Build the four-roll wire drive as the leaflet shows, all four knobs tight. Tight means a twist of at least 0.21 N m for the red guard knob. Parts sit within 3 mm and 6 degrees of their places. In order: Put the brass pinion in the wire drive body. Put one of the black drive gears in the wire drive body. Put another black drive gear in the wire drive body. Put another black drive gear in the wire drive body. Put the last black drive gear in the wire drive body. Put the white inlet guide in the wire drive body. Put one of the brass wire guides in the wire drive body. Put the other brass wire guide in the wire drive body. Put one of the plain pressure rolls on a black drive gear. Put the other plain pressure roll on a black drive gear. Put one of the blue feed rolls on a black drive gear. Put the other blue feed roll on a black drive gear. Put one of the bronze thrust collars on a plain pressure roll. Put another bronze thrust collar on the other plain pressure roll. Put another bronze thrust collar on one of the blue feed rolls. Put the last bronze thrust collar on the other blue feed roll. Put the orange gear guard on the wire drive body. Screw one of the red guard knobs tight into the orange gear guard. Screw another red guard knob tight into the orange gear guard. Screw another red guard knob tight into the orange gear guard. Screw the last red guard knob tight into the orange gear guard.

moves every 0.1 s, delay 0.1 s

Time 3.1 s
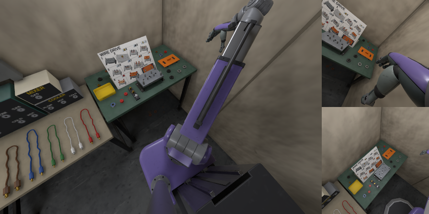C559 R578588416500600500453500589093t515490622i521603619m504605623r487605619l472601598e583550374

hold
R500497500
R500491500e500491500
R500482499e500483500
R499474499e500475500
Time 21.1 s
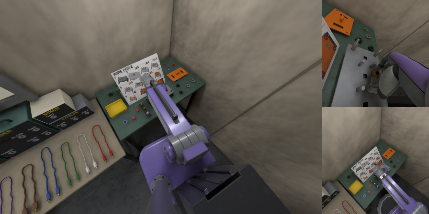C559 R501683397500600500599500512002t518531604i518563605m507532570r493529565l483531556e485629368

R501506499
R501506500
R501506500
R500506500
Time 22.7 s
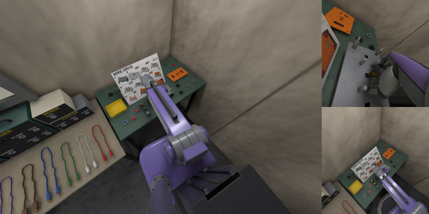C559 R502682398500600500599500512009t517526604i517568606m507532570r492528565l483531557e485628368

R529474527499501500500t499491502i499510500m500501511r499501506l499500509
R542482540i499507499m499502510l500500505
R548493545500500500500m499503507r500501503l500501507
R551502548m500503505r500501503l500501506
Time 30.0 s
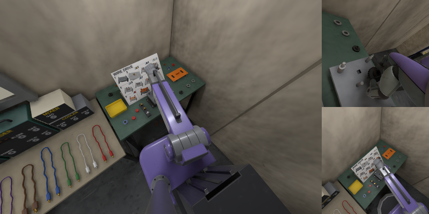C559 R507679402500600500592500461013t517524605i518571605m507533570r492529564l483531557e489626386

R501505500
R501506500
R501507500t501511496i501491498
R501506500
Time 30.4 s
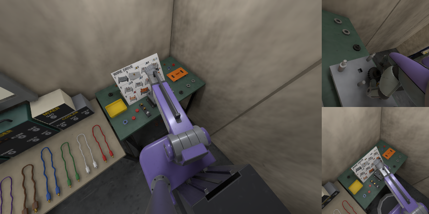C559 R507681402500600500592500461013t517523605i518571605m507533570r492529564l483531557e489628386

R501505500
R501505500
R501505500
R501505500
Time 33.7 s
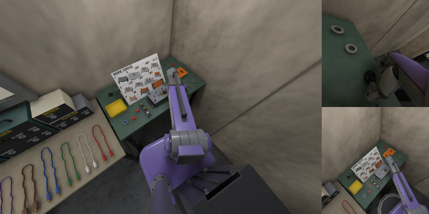C559 R548698415500600500592500461025t516517606i516579605m506536587r491531578l482532570e522642398

hold
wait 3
R499507500
R499514500
R499517500
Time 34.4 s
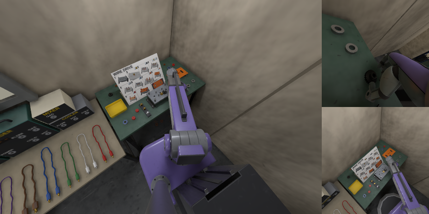C559 R548700415500600500592500461025t516517606i516579605m506536587r491531578l482532570e522644399

R500513500
R500507500
hold
hold
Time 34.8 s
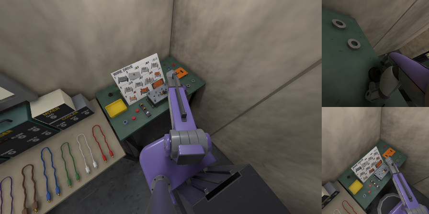C559 R548704415500600500592500461025t516517606i516579605m507536586r491531578l482532570e522647399

Rt500502499i500498500
Rt500504498i500495500
Rt500504498
Rt501504498i501495500
Rt501505499i501495500
Rt500505499i500498500
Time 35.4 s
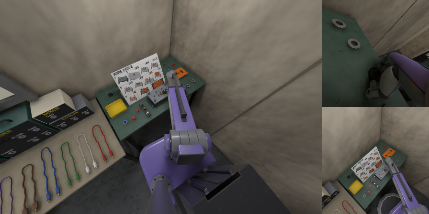C559 R548704415500600500592500461017t517522604i517573605m507536586r491531578l482532570e522647399

Rt500502500r500500499
Rt500505499i501494498m500499498r500500497l501500498
Rt501509497i502490496m500498496r500499496l502499496
Ri502489496m500498496r500499496
Rt501506498i501493497m500498496r500499496l502499496
Rt500503499i500496499m500498496r500499496l501499496
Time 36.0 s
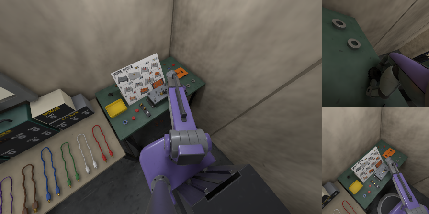C559 R548704415500600500592500461014t517524604i517572605m507534582r492530575l483531566e522647399

Rm500499496r500499496l501499496
Rt500504499m500499496r500499496l501500496
Rm500499496r500499496
Rm500499496r500499496l500500498
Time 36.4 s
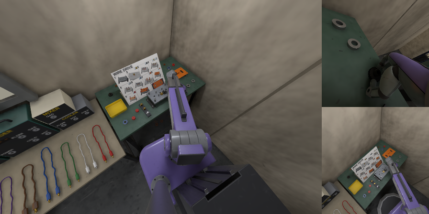C559 R548704415500600500592500461014t517524604i517572605m507533577r492529570l484530561e522647399

R500495500
R500487500m500500497r500500497l500501499
R497473498
R493458496
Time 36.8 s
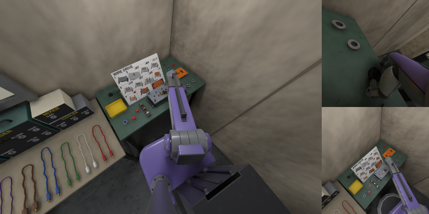C559 R547701415500600500592500461014t517524604i517572605m507532573r492528567l483531558e521643398

R483448492m500501498r500500497
R472446488t500506499i501494498
R462447483t500507498m500500498r500500497l500500499
R457450481t500508498i501492497
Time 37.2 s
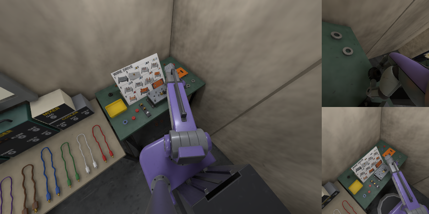C559 R539681412500600500592500461014t517524604i517572605m507533571r492528566l483531558e513626394

R452462479499500500500t501508497i502491496
R445480476t501509497i502490496r500501498
R440495474
R438504473t500511496
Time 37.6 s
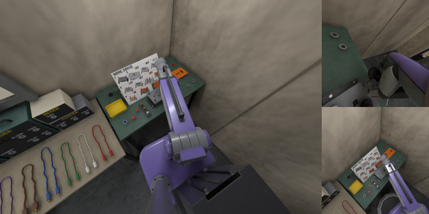C559 R520669404501600500592500461013t517524605i518571605m507532570r492529564l483531557e497618386

R441509474
R448512477
R460515482
R477518489
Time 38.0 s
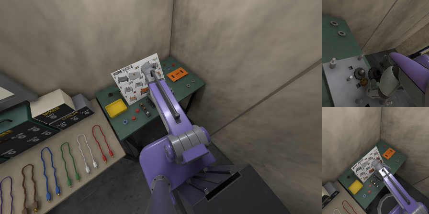C559 R497673394501600500592499461013t517524605i518571605m507532570r492529564l483531556e480621378

R491515495
R498508499
hold
hold
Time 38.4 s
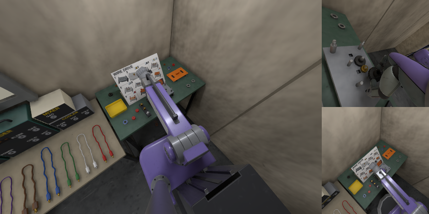C559 R494677392500600500592500461013t517524605i518571605m507532570r492529564l483531556e478625378

hold
R501500500
R501502500
R501503500
R501504500
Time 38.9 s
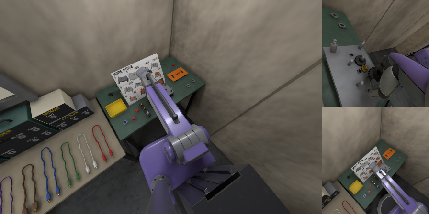C559 R494678393500600500592500461013t517524605i518571605m507532570r492529564l483531556e478625378

R501505499
R501506499
R501506499501500500500
R501505500
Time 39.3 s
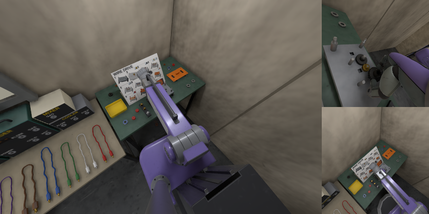C559 R494680392500600500592500461013t517524605i518571605m507532570r492529564l483531556e478627378

R501505500
R501505500
R501506500
R501506500t502511496i501490497
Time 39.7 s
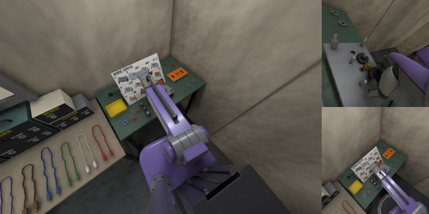C559 R494683393500600500592500461013t517524604i517572605m507532570r492529564l483531556e478629378

R501506500
R501506500
R501506500
R501506500
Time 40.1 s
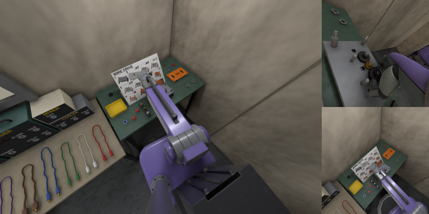C559 R494686393500600500592500461013t517524604i517572605m507532570r492529564l483531556e478631378

R501504500
R501502500
hold
hold
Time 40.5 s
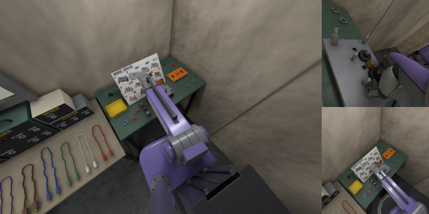C559 R494686393500600501592500461014t517524604i517573605m507532570r492529564l483531556e478632378

Rt501505499i501495499
R501500500t500500501i500501500r500500499
Rt500499500r500500501
Rr499500500
R501499500t500499500i500501500r500500499
R501496500t500498501r500500499
R501486500t499495502i499505500m500500501r500500501l500500501
R499474499499499500500t498494502i499505500m500501508r500500505l500500502
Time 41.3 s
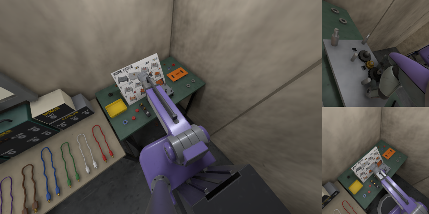C559 R494685393500600500592500461018t517521605i517575605m507532570r492529564l483531557e478630378

R488464496499497500500t499496502m500502509r499501510l500500505
R474462491499493500500i500501500m500502509l500500510
R455477485500488500500m500503508r499502507l500501507
R440495479500483500500m500502507r500502504l499501507
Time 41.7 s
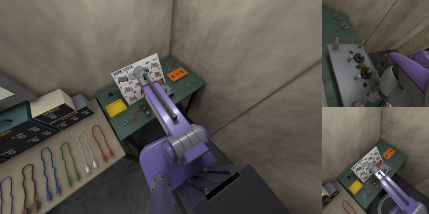C559 R482672389500600500596500472025t516517607i516579605m507535583r491531576l483532566e470620373

R431508477500480501500r500501503l500501505
R428511477500479501500
R428511478500480501500
R429511479499480501500
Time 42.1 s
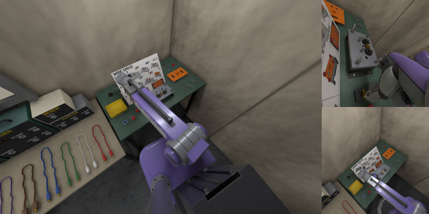C559 R458676381501600500600499495025t516517607i516579605m507536586r492531578l482532570e448623361

R428512480499480501500m500500501
R428512481499480501500
R427511485500478501500
R427511491500476502500
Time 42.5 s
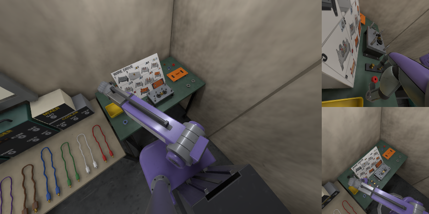C559 R430680374501600500597499522025t516517607i516579605m507536587r492531578l482532570e424627350

R428511502500472502500
R430511514499468502500
R438511530500462501500
R445512545500458501500
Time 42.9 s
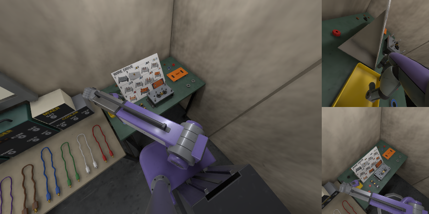C559 R401685381501600499576500566025t516517607i516579605m507536587r492531578l482532570e405631348

R454512556500455502500
R459511561500456502500
R465513558501458502500
R471516550502464502500
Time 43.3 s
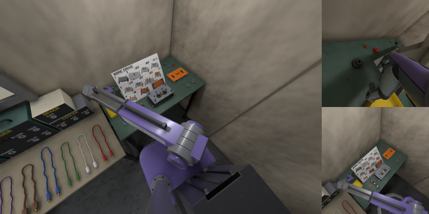C559 R386690400501600498535501594025t516517607i516579605m507536587r492531578l482532570e401635361

R482520531502477502500
R492521514501489502500
R499515503
hold
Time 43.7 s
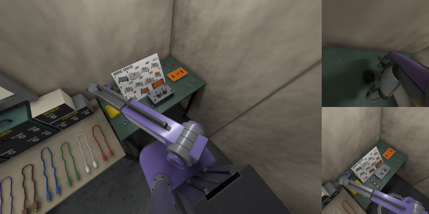C559 R381697409500600499514501599025t516517607i516579605m507536587r492531578l482532570e401642367

hold
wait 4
R502498500
hold
hold
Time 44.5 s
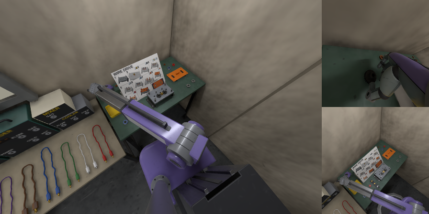C559 R381697409500600499514501599025t516517607i516579605m507536587r492531578l482532570e402642367

hold
R501507500
R500514500501500500500
R500516500
R501512500
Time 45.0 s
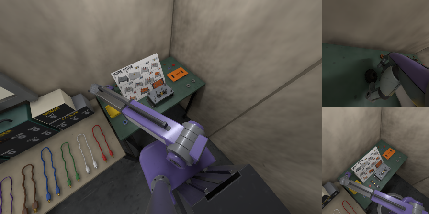C559 R381701409500600500514500599025t516517607i516579605m507536587r492531578l482532570e401646367

R502507500
hold
Rt500501500
Rm499501500
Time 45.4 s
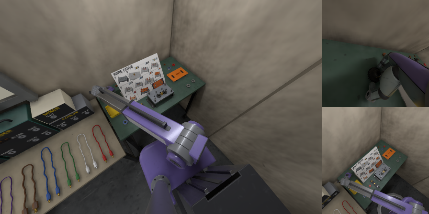C559 R381704409500600500514500599025t516517606i516579605m506536587r492531578l482532570e401648367

hold
Rt500503499i500496500
Rt501504498i501495500
Rt501504498i501495500
Rt501504499i501495500
Ri500495500
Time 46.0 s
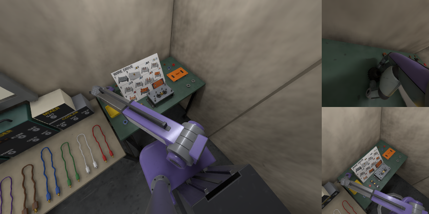C559 R381704409500600500514500599018t517522605i517573605m506537587r492531578l482532570e402648367

Rt499500500i500495500
Rt500502499i500498499
Rt500507498i501494497m501498497r500499496l500500498
Rt501511497i502491496m501498496l501499496
Ri502490496m501498496r500499496
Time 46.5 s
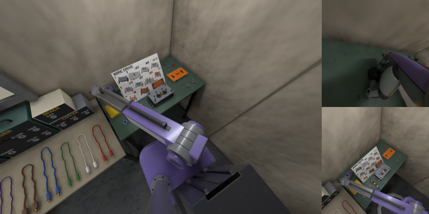C559 R381704409500600500514500599015t517523604i517571605m507535584r492531576l482532567e402648367

Rt501511497m500498496r500499496l502500496
Ri501490496m500498496r500499496l501500496
Rm500499496r500499496l501500496
Rm500499496r500499496l501499496
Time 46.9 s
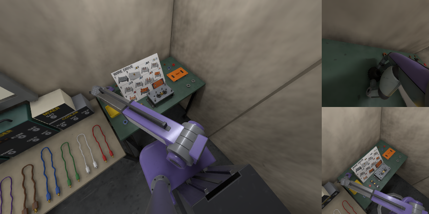C559 R381704409500600500514500599014t517523605i517571605m507533580r492530572l483531563e402648367

Rm500499496r500499496l501500496
R501498499m500499496r500499496l500500497
R502491497500498500500m500499496r500499496l500500498
R504483493500495500500
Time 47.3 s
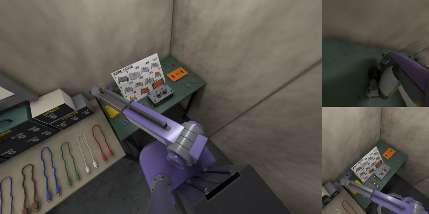C559 R381704409500600500514500599013t517523605i517571605m507532575r492528568l484531558e402647366

R508479484500487500500m500500497r500500497l500500499
R513480474500479500500
R517483466500472500500
R519484463500468500500m500501498r500501498
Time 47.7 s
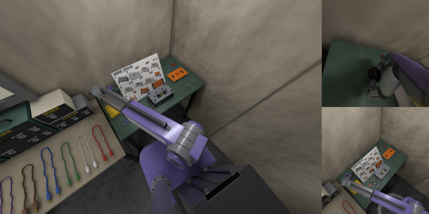C559 R384697402500600500493500600013t517523605i517571605m507532571r492528565l483531556e413641359

R521484461500465500500
R524483460499463500500
R529483459499459500500
R534483459499455500500
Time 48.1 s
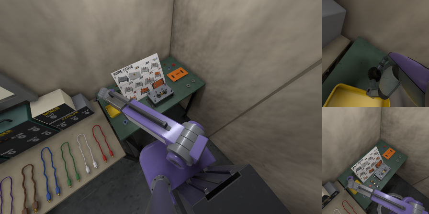C559 R392691387501600501448500586013t517523605i517571605m507533570r492529565l483531556e433635349

R540482461499451501500
R544482464498448501500
R551481469498445500500
R556481475498443500500
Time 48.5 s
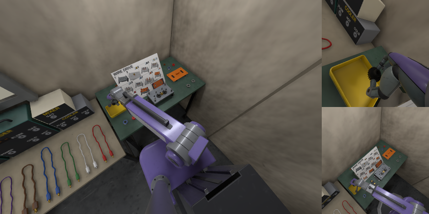C559 R408685372501600501407501536013t517523605i517571605m507533570r492529564l483531556e456629349

R563483482498442501500
R567485488498442501500
R567487495498445500500
R561489499498451499500
